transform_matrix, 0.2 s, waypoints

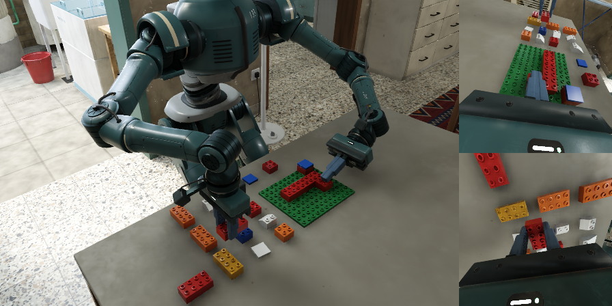R 504 -363 62, -6 6 -100, -100 2 6, 30. L 516 -43 40, -1 -92 -40, -100 1 -1, 0. Base. Camera 952 -687 626, -66 50 -56, 63 78 -4
right matrix: -0.019 -0.998 -0.057 0.504 -0.998 0.016 0.060 -0.363 -0.059 0.059 -0.997 0.062; gripper: 0.030
left matrix: -0.016 -1.000 -0.006 0.516 -0.402 0.012 -0.916 -0.043 0.915 -0.012 -0.402 0.040; gripper: 0.000
base: 0.000 0.000 0.000

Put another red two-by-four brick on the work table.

right matrix: -0.027 -0.999 -0.031 0.496 -0.998 0.025 0.055 -0.411 -0.054 0.033 -0.998 0.061; gripper: 0.001
left matrix: -0.009 -1.000 -0.009 0.515 -0.425 0.012 -0.905 -0.042 0.905 -0.004 -0.425 0.027
